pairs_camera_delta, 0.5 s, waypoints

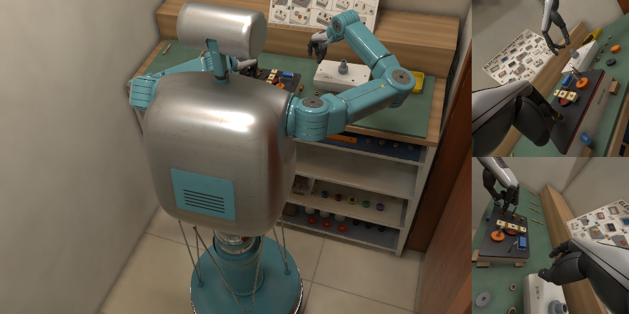R 304 -355 1638, 10 66 74, -48 -62 62, 22, tips 23 42 124, 21 97 125, 4 61 125. L 65 -299 1699, 27 45 85, -67 73 -17, 0, tips 21 -44 80, 17 -51 125, 7 -43 75. Base. Camera 1984, -10 -66 -74

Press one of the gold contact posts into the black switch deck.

R: position x=+0 y=+0 z=+0 rotation rx=-0.1 ry=+0.1 rz=+0.1 grip=-1 thumb thumb_x=+0 thumb_y=+0 thumb_z=-1 index index_x=+0 index_y=+0 index_z=+0 middle middle_x=+1 middle_y=+0 middle_z=+0 | L: position x=+5 y=-19 z=+0 rotation rx=-0.1 ry=+0.0 rz=+0.1 thumb thumb_x=+0 thumb_y=-1 thumb_z=+0 index index_x=+0 index_y=+3 index_z=-1 middle middle_x=+0 middle_y=+0 middle_z=+0
